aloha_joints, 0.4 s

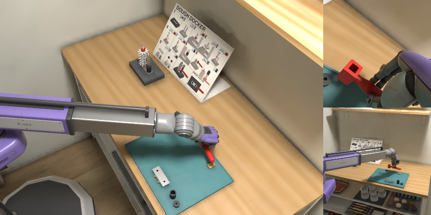R joints 48 86 253 18 -53 -30, 650 -573 77, 0 0 -100, 91 -41 0, 17, tips 15 30 122, 24 62 123, 7 61 123, -8 28 65, -16 31 56. Torso joints 708. Base. Camera 29 -940 1172, 45 44 -78, 70 -71 0
[0.833, 1.503, 0.253, 0.306, -0.923, -0.529, 0.18, 0.015, 0.030, 0.122, 0.024, 0.062, 0.123, 0.007, 0.061, 0.123, -0.008, 0.028, 0.065, -0.016, 0.031, 0.056, 0.708, 0.000, 0.000, 0.000]

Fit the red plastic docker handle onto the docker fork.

[0.781, 1.533, 0.232, 0.276, -0.942, -0.477, 0.02, 0.017, 0.045, 0.117, 0.022, 0.055, 0.121, 0.006, 0.053, 0.120, -0.008, 0.028, 0.063, -0.016, 0.031, 0.057, 0.708, 0.000, 0.000, 0.000]
